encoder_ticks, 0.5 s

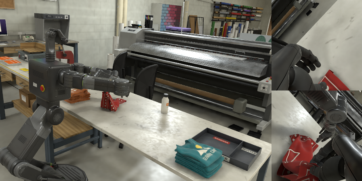R joints 89 64 -88 144 43 -67 68, 392 -153 164, 21 8 -97, 91 35 22, 0, tips 14 37 125, 21 51 126, 3 51 126, -13 47 122, -28 49 109. L joints 85 -13 -95 34 65 -52 42, 652 -121 54, 0 0 -100, -97 26 0, 34, tips 15 -22 124, 21 -71 126, 4 -72 125, -12 -72 122, -28 -74 109. Torso joints 281. Base. Camera -858 -1490 778, 73 60 -31, 65 -76 6
3059,2779,1048,3683,2532,1287,2823,0,14,37,125,21,51,126,3,51,126,-13,47,122,-28,49,109,3015,1900,962,2432,2786,1461,2527,34,15,-22,124,21,-71,126,4,-72,125,-12,-72,122,-28,-74,109,281,0,0,2048

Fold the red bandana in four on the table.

3061,2779,1050,3683,2535,1286,2822,0,19,69,110,19,33,117,4,42,121,-13,46,122,-28,50,109,3010,1888,970,2412,2781,1461,2516,34,15,-22,124,21,-72,126,4,-72,125,-12,-72,122,-28,-74,109,280,0,0,2048
